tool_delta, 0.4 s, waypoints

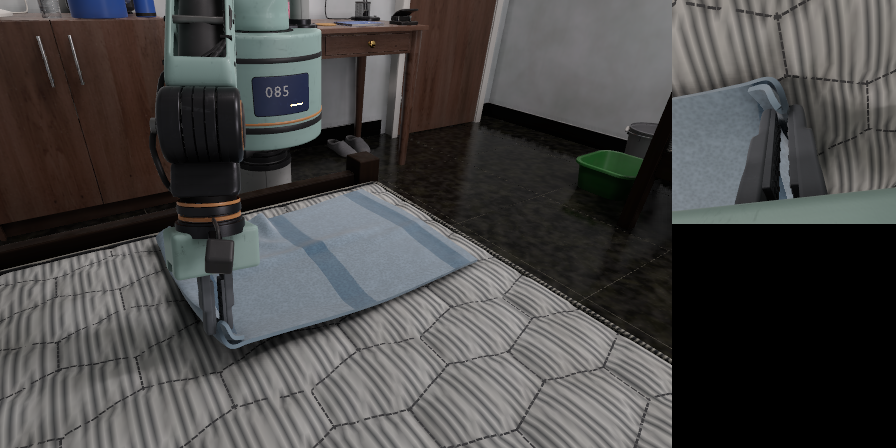R -123 340 332, 3 95 -30, -84 -14 -52, 6. Camera 914, 1 50 87, 100 -2 0

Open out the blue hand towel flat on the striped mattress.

R499500518500501503501
